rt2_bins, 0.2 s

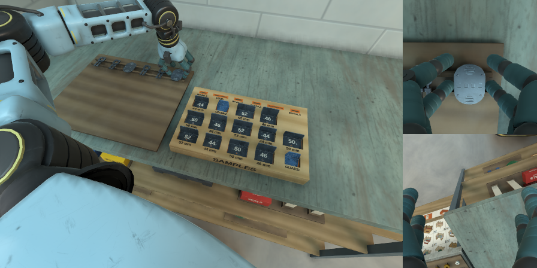R 332 -370 186, 0 0 -100, 0 100 0, 112, tips 19 -66 131, 19 66 131, -19 66 131, -19 -66 131. L 518 438 36, 27 10 -96, 34 -94 0, 36, tips 18 26 130, 19 -26 131, -19 -28 132, -19 27 132. Base. Head 36 56. Camera 110 42 465, 45 33 -83, 59 -81 0

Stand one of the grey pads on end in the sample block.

0 128 128 128 128 128 128 0 128 128 128 128 128 128 128 128 128 128 128 128 131 129 134 138 101 128 169 128 128 129 128 128 128 128 128 128 128 128 128 128 128 128 128 128
